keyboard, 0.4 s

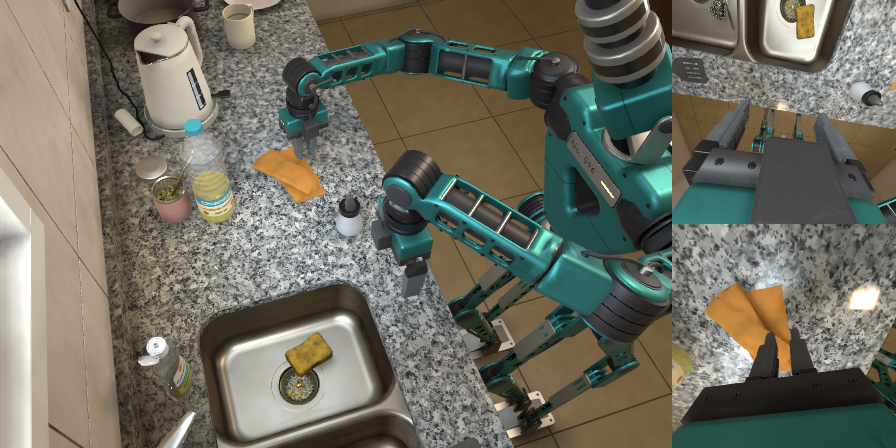R -80 980 891, -3 100 -2, 88 3 47, 20. L 94 793 479, 0 100 0, -29 0 96, 94. Camera 1929, -1 82 57, 100 1 0

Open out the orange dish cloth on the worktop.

R> a1 f29 w3
